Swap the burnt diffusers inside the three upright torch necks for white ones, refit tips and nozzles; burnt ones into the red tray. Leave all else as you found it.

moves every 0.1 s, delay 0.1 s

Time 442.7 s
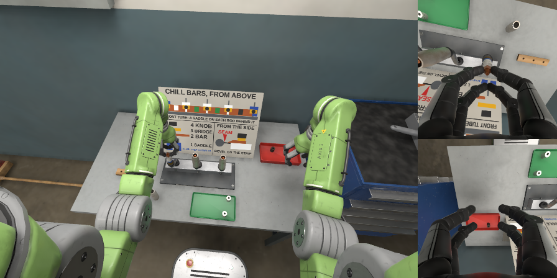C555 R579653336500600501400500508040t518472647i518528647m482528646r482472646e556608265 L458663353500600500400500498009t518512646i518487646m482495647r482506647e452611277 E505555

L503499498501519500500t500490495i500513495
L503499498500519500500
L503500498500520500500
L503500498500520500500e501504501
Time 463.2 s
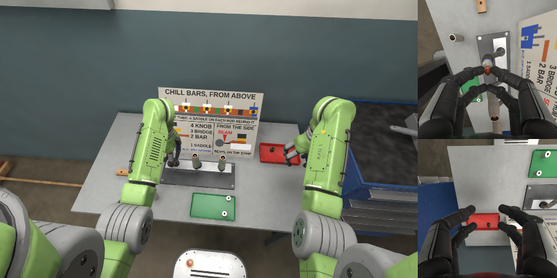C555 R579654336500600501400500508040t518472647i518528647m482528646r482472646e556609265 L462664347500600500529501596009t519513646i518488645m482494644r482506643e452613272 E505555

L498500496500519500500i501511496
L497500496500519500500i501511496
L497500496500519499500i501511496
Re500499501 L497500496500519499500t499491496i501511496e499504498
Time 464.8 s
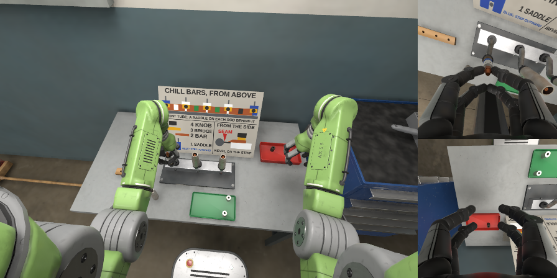C555 R579652336500600501400500508040t518472647i518528647m482528646r482472646e556608265 L458663344500600500599500516009t518513646i518488645m482494644r482506643e451609268 E505555

hold
hold
hold
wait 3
L500499499e500504501
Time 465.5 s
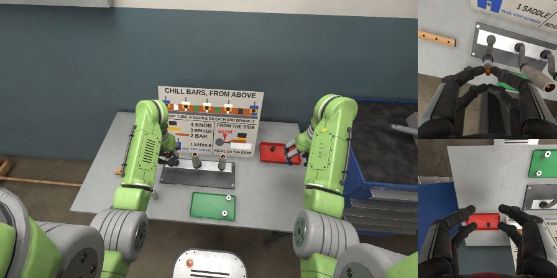C555 R579652336500600501400500508040t518472647i518528647m482528646r482472646e556608265 L458662344500600500599500512009t518513646i518488645m482494644r482506643e451609268 E505555

Re500500501 Le500506501
L499498499
hold
hold
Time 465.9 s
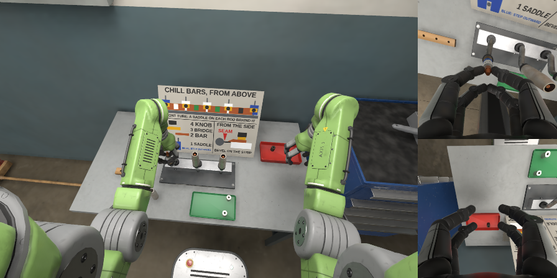C555 R579651336500600501400500508040t518472647i518528647m482528646r482472646e556607265 L458661344500600499599500512009t518513646i518488645m482494644r482506643e451609268 E505555

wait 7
Lt500495498i500505498m500503498r500497498
Lt500501500i500501500m500501500r500499500
Li500499500m500499500r500501500
Lt500501500i500498500m500498500r500502500
Lt500501500i500498500m500498500r500502500
Lt500502500i500497500m500497500r500503500
Lt500504499i500497500m500496500r500504500
Lt500503500m500494501r500506501
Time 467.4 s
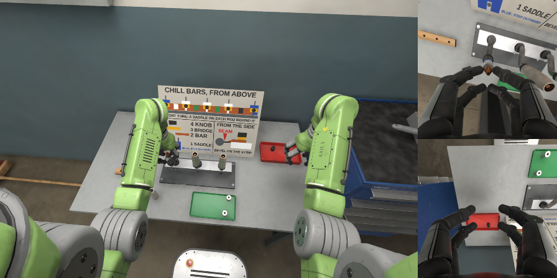C555 R579651336500600501400500508040t518472647i518528647m482528646r482472646e556607265 L458661344500600500599500512016t518517646i518485646m482491644r482510644e451609268 E505555

Li500497501m500493502r500507502
Li500497501m500493502r500507502
L500499499500498500500
L501499499500494500500t500501500m500497501r500503501
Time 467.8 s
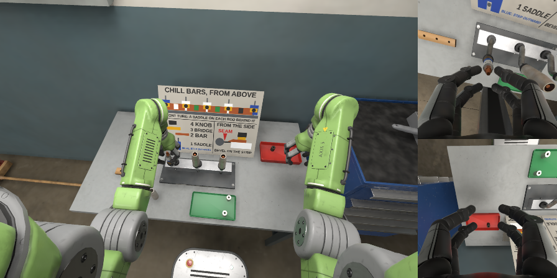C555 R579651336500600501400500508040t518472647i518528647m482528646r482472646e556607265 L458661344500600500599500513022t518519646i518481646m482483646r482517646e451609268 E505555

L502500499500489500500i500499500m500498501r500502501
L503500499500484500500
L503499500500481500500
L502499501501481500500m500499500
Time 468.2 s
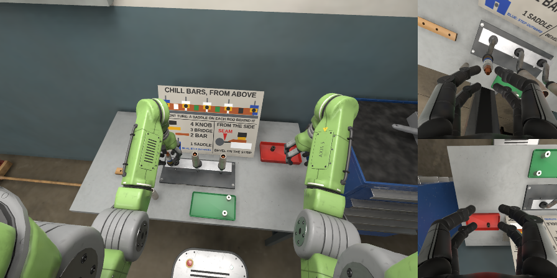C555 R579651336500600501400500508040t518472647i518528647m482528646r482472646e556607265 L459661344500600499595500532024t518520646i518480646m482481647r482519647e452610268 E505555

L502500500501481500500
L503500500500481500500
L503499500500481500500
L502499501500481500500
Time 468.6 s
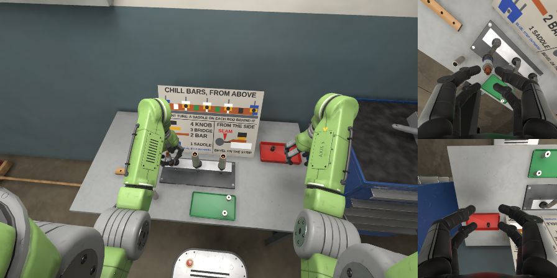C555 R579651336500600501400500508040t518472647i518528647m482528646r482472646e556607265 L460661344500600500582500558024t518520646i518480646m482480647r482519647e452612269 E505555

L502499501500481500500
L502500501500481500500
L501499502500482500500
L501499502500482500500
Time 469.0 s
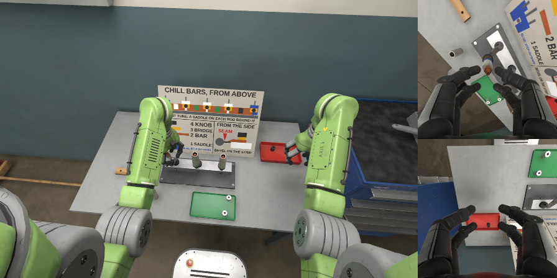C555 R579651336500600501400500508040t518472647i518528647m482528646r482472646e556607265 L461661345500600500562500579024t518520646i518480646m482480647r482519647e452613270 E505555

L501499501500481500500
L502500501500481500500
L501500502500481500500
L500500502500481500500
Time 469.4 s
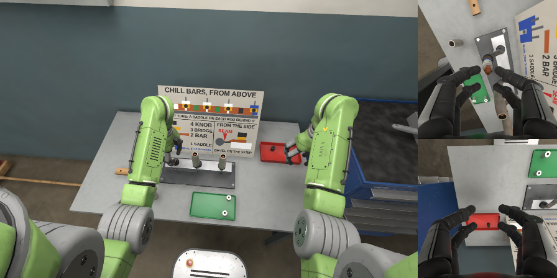C555 R579651336500600501400500508040t518472647i518528647m482528646r482472646e556607265 L462661346500600499537501593024t518520646i518480646m482480647r482519647e453615272 E505555

L500499502501481500500
L500500501500481500500
L500499502500481500500
L500499502500481500500
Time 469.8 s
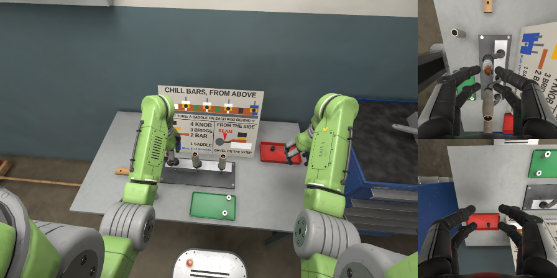C555 R579651336500600501400500508040t518472647i518528647m482528646r482472646e556607265 L462661348500600499508501600024t518520646i518480646m482480647r482519647e453616273 E505555

L500499502500481500500
L499499502500481500500
L499499502501482500500
L499500502501482500500
